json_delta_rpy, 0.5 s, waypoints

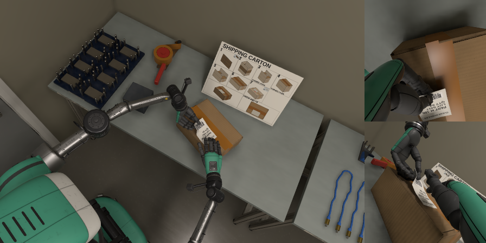R 662 -77 919, 42 49 -76, 50 58 64, 0, tips 55 104 75, 21 110 122, 4 111 124, -13 109 121, -32 103 103. L 720 50 952, 31 -83 -47, 17 -43 89, 0, tips 14 -39 124, 21 -49 125, 4 -52 124, -12 -47 121, -28 -49 110. Base. Camera 242 -241 2122, 33 26 -91, 74 -66 8

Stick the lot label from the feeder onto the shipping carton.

{"right": {"position": {"x": 12.1, "y": 18.2, "z": -14.2}, "rotation": {"roll": 0.0, "pitch": -0.1, "yaw": -0.1}, "thumb": {"thumb_x": 0.7, "thumb_y": -0.4, "thumb_z": -0.1}, "index": {"index_x": 0.5, "index_y": 0.5, "index_z": -0.1}, "ring": {"ring_x": -0.1, "ring_y": 0.1, "ring_z": 0.0}, "little": {"little_x": -0.8, "little_y": 1.2, "little_z": -1.1}}, "left": {"position": {"x": 0.4, "y": 0.7, "z": -8.9}, "rotation": {"roll": 4.1, "pitch": 0.2, "yaw": -0.1}, "thumb": {"thumb_x": 1.3, "thumb_y": -10.9, "thumb_z": -3.9}, "index": {"index_x": -0.1, "index_y": 1.2, "index_z": -1.0}, "middle": {"middle_x": 0.3, "middle_y": 1.5, "middle_z": -0.6}, "little": {"little_x": 0.1, "little_y": -0.4, "little_z": 0.0}}}
